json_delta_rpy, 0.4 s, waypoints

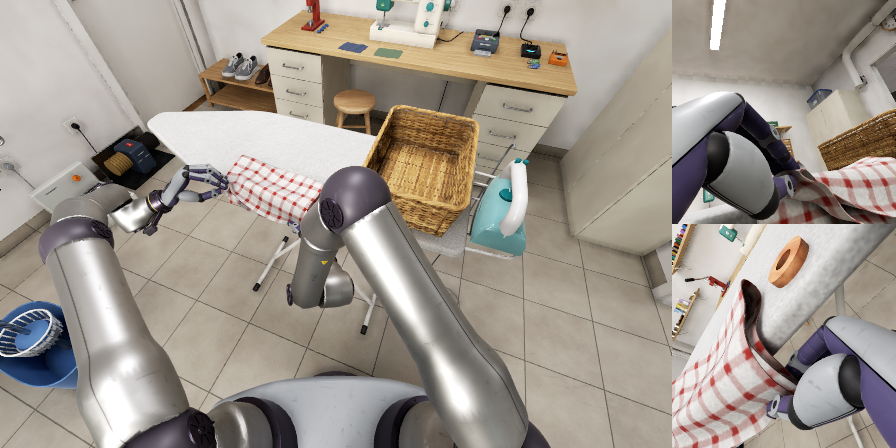R 514 109 827, 58 81 -11, 74 -57 -34, 1, tips 17 40 138, 23 58 139, 6 57 140, -12 53 134. L 581 307 902, 20 -92 -33, -36 25 -90, 0, tips 13 -42 134, 23 -55 137, 6 -62 139, -13 -65 136. Camera 44 0 1436, 61 0 -79, -1 -100 0

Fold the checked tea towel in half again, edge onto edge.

{"right": {"grip": 0.00, "thumb": {"thumb_x": 6.0, "thumb_y": 46.7, "thumb_z": -24.8}, "index": {"index_x": -2.0, "index_y": -25.8, "index_z": -12.9}, "middle": {"middle_x": 0.0, "middle_y": -17.5, "middle_z": -10.0}, "ring": {"ring_x": -0.5, "ring_y": 0.3, "ring_z": 0.0}}, "left": {"position": {"x": 0.1, "y": -0.1, "z": 0.1}, "grip": 0.50, "thumb": {"thumb_x": 4.0, "thumb_y": 25.7, "thumb_z": 3.5}, "index": {"index_x": 3.0, "index_y": -31.1, "index_z": 1.2}, "middle": {"middle_x": 0.0, "middle_y": -24.0, "middle_z": -1.1}, "ring": {"ring_x": -2.4, "ring_y": -21.3, "ring_z": -1.9}}}
